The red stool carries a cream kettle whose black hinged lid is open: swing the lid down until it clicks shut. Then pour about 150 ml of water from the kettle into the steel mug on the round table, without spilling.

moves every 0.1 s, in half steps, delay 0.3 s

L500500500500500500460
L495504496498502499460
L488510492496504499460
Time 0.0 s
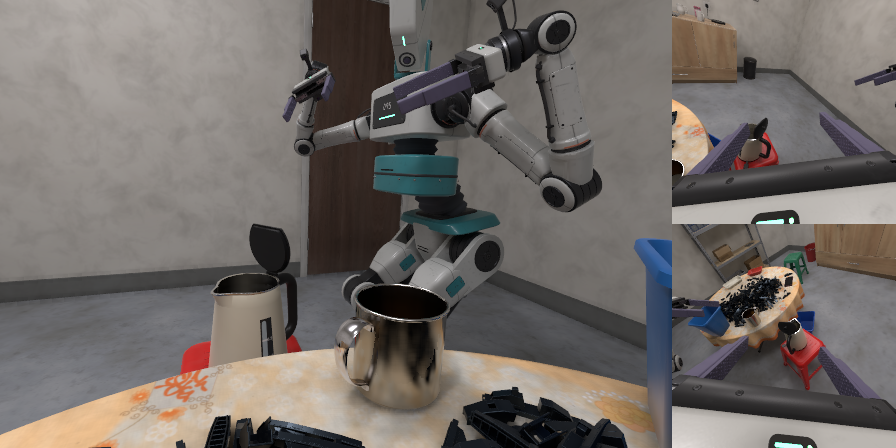C509 R477457502491559420416539538128e469475602 L529466418411539523508463592128e622504422

L477518488495508496500
L464530481492510493460
L451542477488514492460
L439552475484518490472
L431562480482522490500
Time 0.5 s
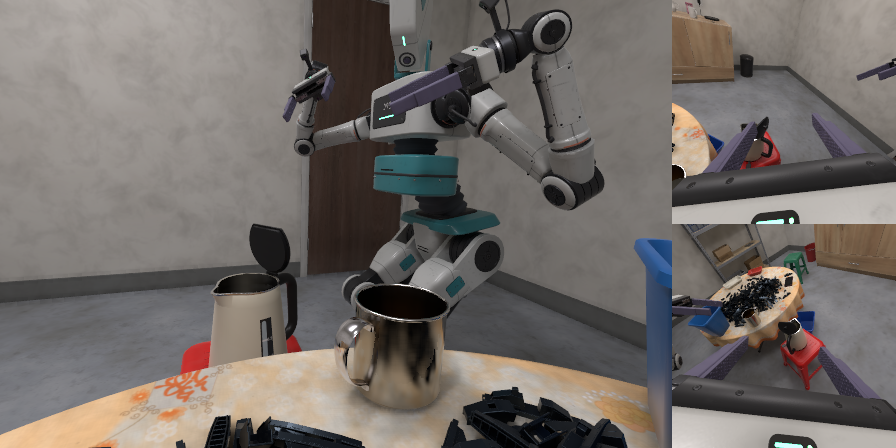C509 R477457502491559420416539538128e469475602 L524470415414542527513466593082e621502419

L425568489482522490500
L428570500483522488500
L432574512481522487500
L440574528481522489500
L451574542481522489500e474426459
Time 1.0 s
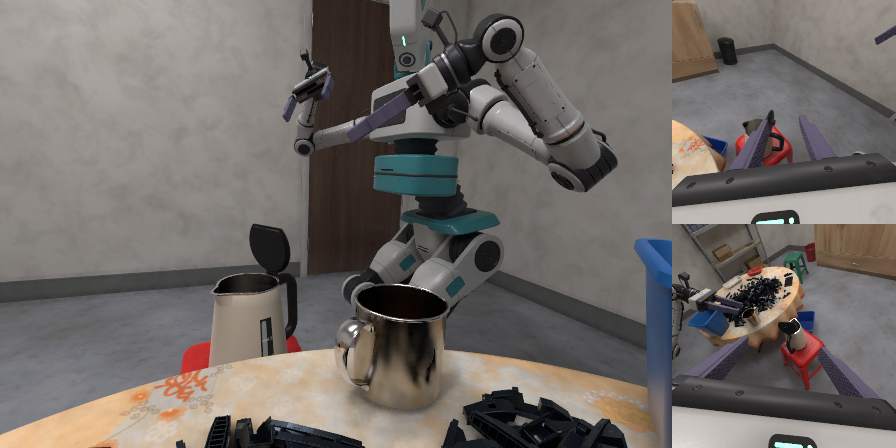C509 R477457502491559420416539538128e469475602 L505487412426556537530478593054e615490407

L465564541484520490500
L479544531489514494500
L487532525491510497500e484450484
L490528522491510495500e479464486
L489528519491510495500e471500492
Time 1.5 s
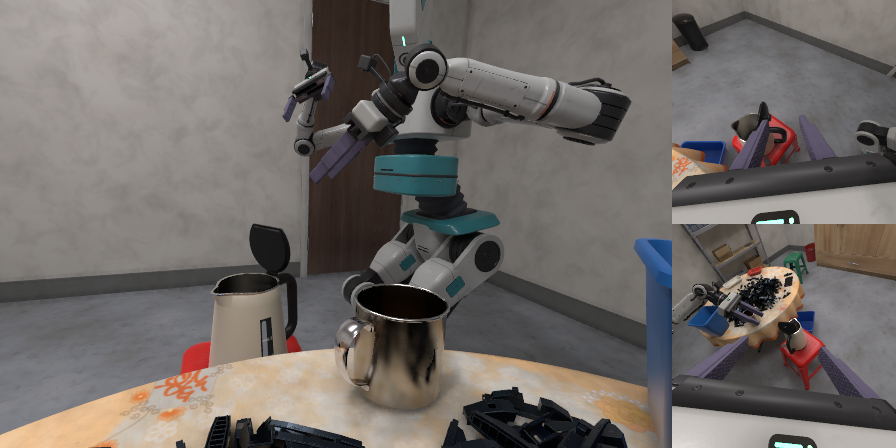C509 R477457502491559420416539538128e469475602 L493505420440569540546488588054e607470396

L486536523491512495500e460546499
L486544529490516492500
L486536521490514492500
L490524511493508495500
L494514504496504499500
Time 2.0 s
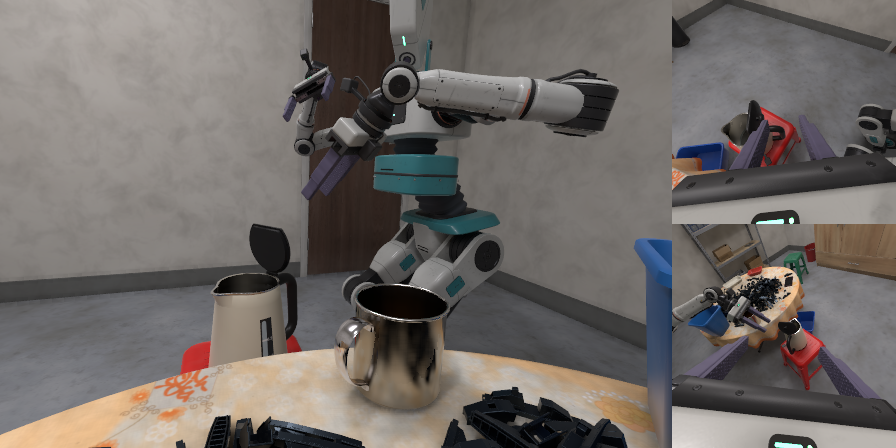C509 R477457502491559420416539538128e469475602 L489515427449576540556493583054e598475394

L497504501498502499500
L500500500
hold
hold
L499510497
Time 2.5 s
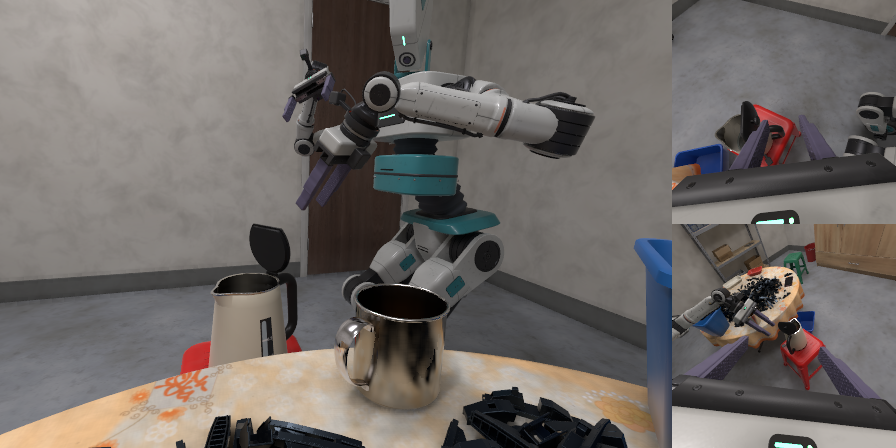C509 R477457502491559420416539538128e469475602 L488519429453579540559495580054e593479395

L496522494
L493542491
L489558488
L484562484
L484558480
L481544474
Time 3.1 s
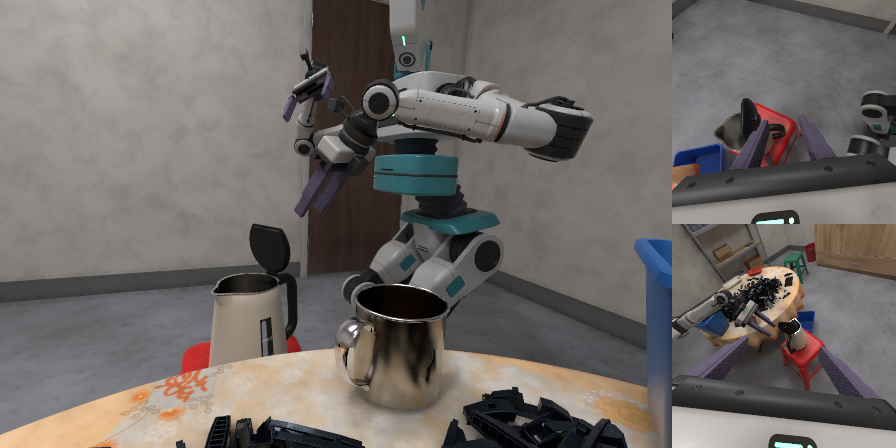C509 R477457502491559420416539538128e469475602 L487526427453579540559495580054e593483396

L476528471
L474516466
L471512460
L470516458
L469522460
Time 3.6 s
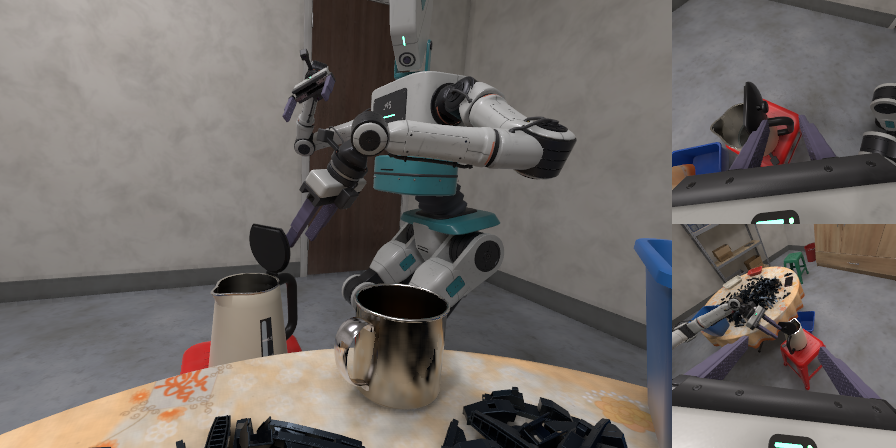C509 R477457502491559420416539538128e469475602 L481538420453579540559495580054e587489399

L474530466
L478536471
L483536477
L489530483
L495524490
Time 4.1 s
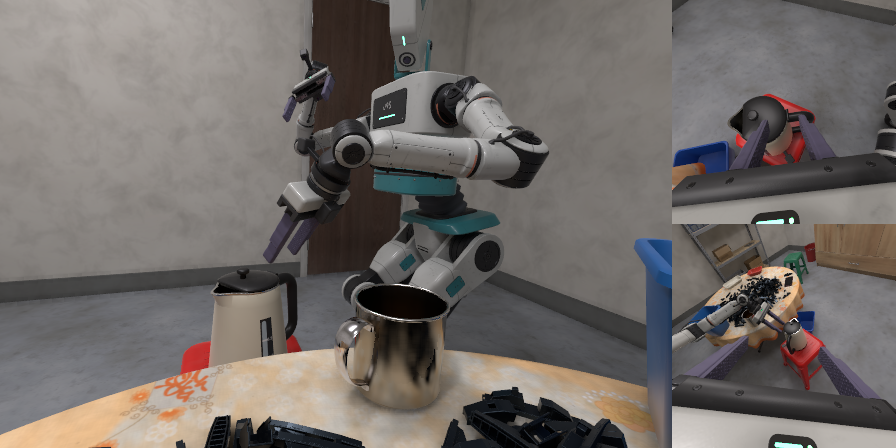C509 R477457502491559420416539538128e469475602 L473544410453579540560495580054e577494401

L498520495
L498514499
L500508500
L500510500
hold
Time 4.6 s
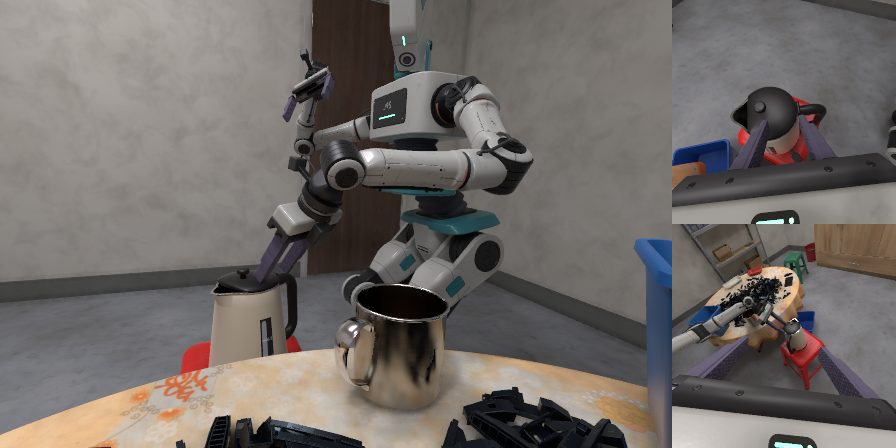C509 R477457502491559420416539538128e469475602 L471551406453579540559495580054e575496402

hold
L500502500
L504496499
L509488503
L516480510
L528486524
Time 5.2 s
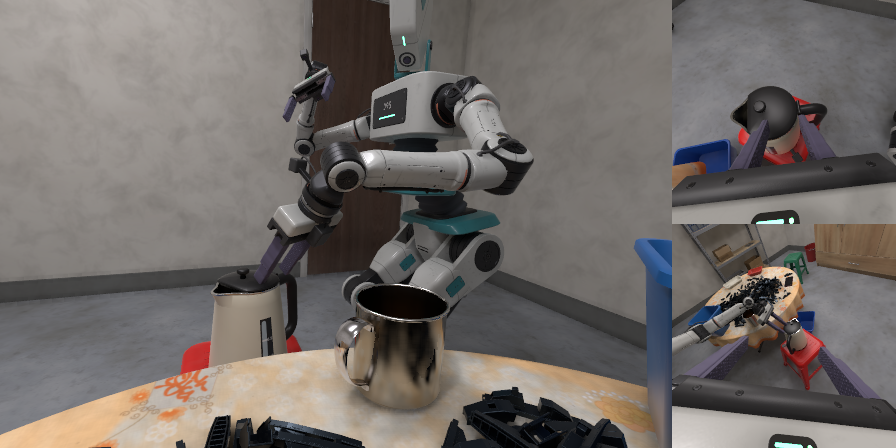C509 R477457502491559420416539538128e469475602 L471551406453579539559495580054e575495402

L537500538
L544518551
L544532556
L539538547
L530538536
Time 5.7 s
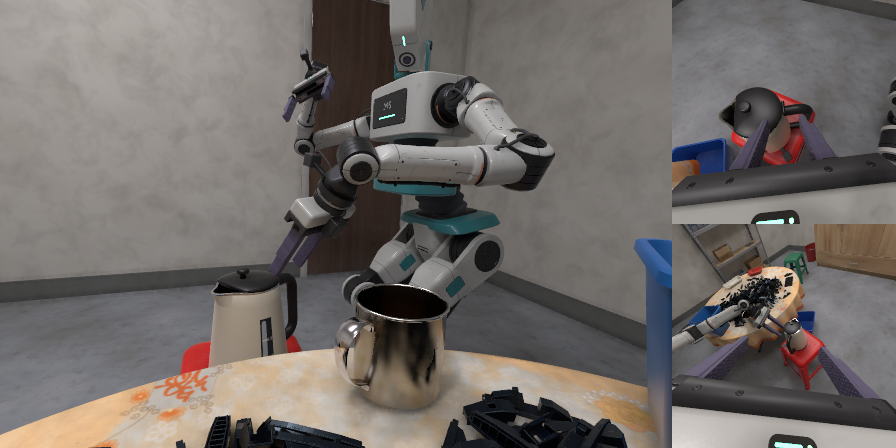C509 R477457502491559420416539538128e469475602 L480550414453579539559496581054e586493401

L517532523
L509524511
L502512505
L501504503
hold
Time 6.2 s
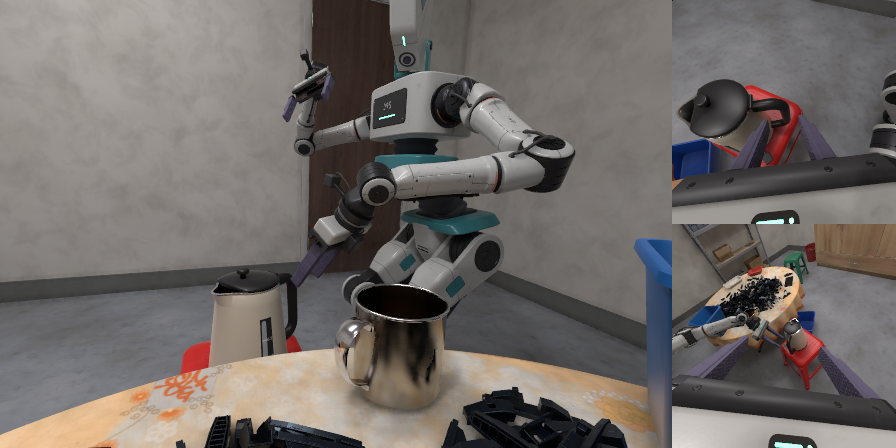C509 R477457502491559420416539538128e469475602 L487559423452579539559495581054e593494402

hold
L494510504
L488522511
L479536518
L471546524
L470550526
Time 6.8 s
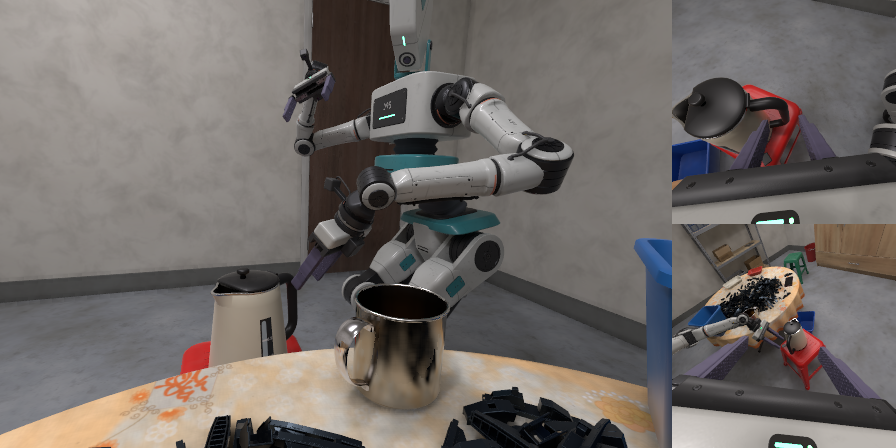C509 R477457502491559420416539538128e469475602 L486561424453579540559495580054e591496403

L473548524
L476540521
L480532516
L486522510
L493514508
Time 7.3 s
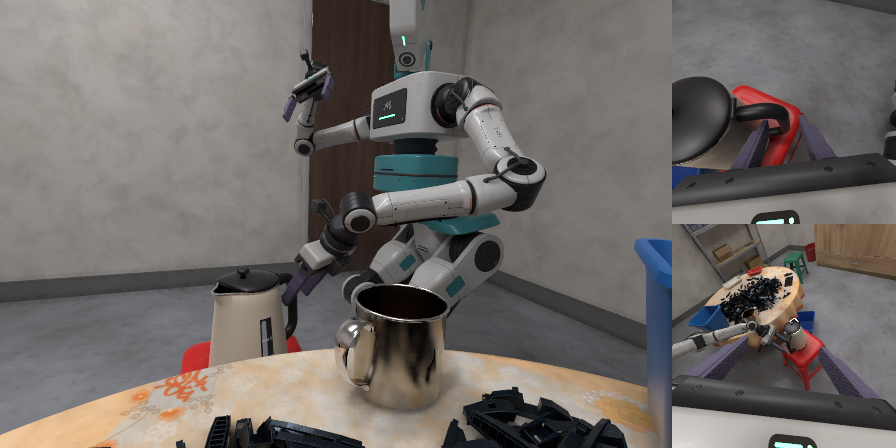C509 R477457502491559420416539538128e469475602 L478574431453579540559495580054e583505409

L497506503
hold
hold
L500500500500500500460
L500500500500500500460
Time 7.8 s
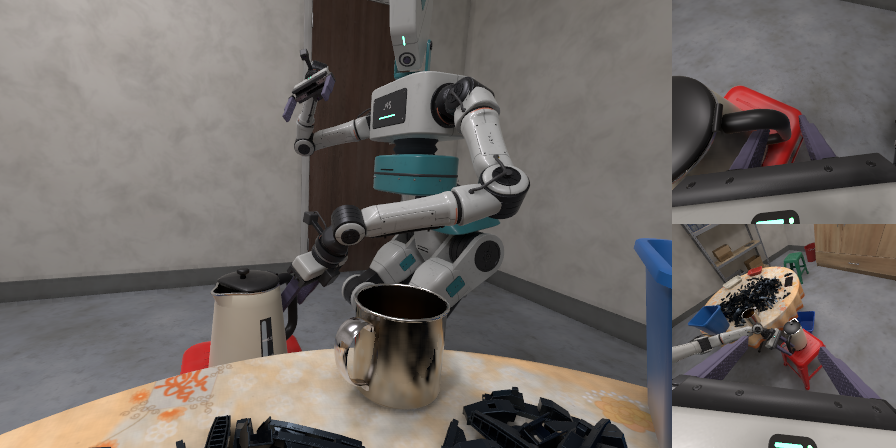C509 R477457502491559420416539538128e469475602 L476578433453579540559495580054e580507411

L500500500500500500460
L500500500500500500460
hold
hold
hold
hold
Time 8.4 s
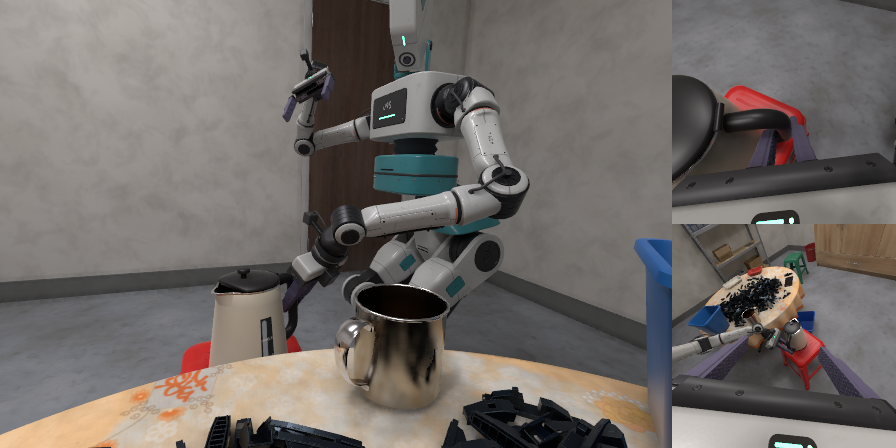C509 R477457502491559420416539538128e469475602 L476578433453579540559494580023e580507411

L500494500500500500500
L498488499503500497500
L496474499509500493500
L497462497515500488500
L496458494519498488500
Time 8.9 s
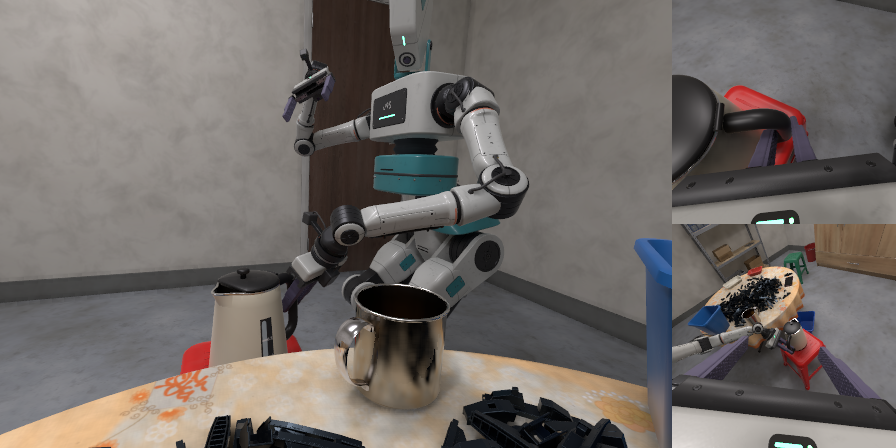C509 R477457502491559420416539538128e469475602 L476578433453579541559494580023e580507411

L494456492520498486500
L495452490520498486500
L493452489520498486500
L490452486519500488500
L488452485517500489500
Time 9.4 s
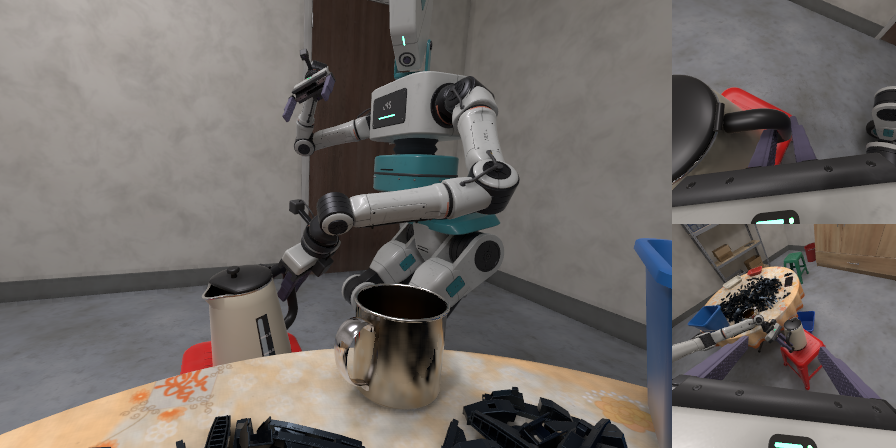C509 R477457502491559420416539538128e469475602 L475568432464576554557472577023e571504409

L488446485511498491500
L488438487508498496500
L488434487502500501500
L493442489499500502500e498490493
L496456492e504496495
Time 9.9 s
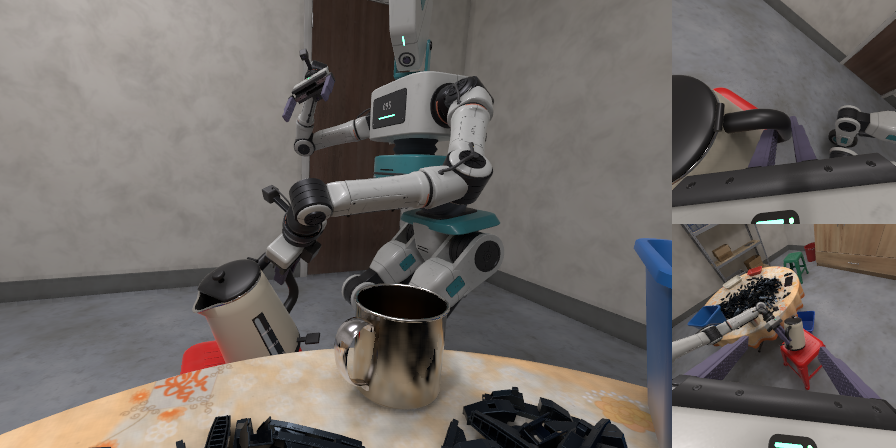C509 R477457502491559420416539538128e469475602 L473556429475568569550448569023e559499409

L497470497e506496494
L497480497e506496494
Le506498494
hold
hold
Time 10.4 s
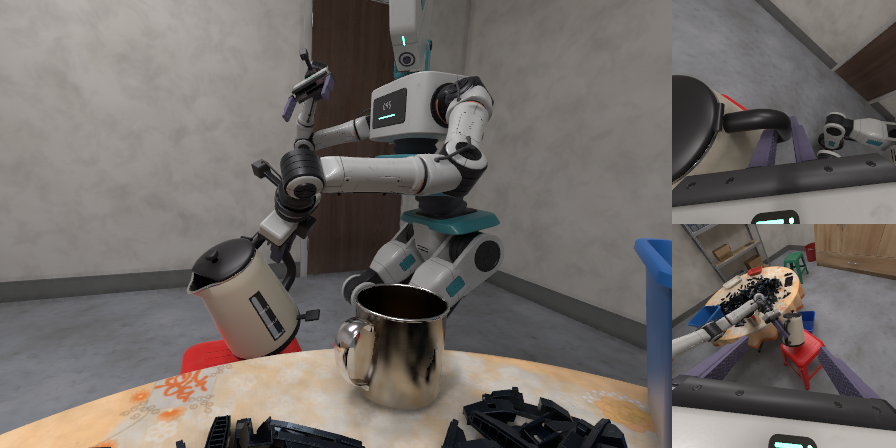C509 R477457502491559420416539538128e469475602 L472545428476566571549445568023e557497408

L499494497494500506500
hold
L501488496494498506500
L503480499494496504500
L506466502494492504500
